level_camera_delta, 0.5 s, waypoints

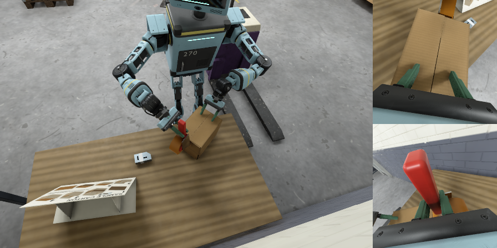R 30 754 426, 75 47 -47, -57 11 -81, 22. L 178 911 638, -36 80 -49, -80 0 59, 72. Base. Camera 1115, 5 84 53, 100 -5 0

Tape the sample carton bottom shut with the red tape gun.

R505473504503499498478 L500514499501500499499 B500500500
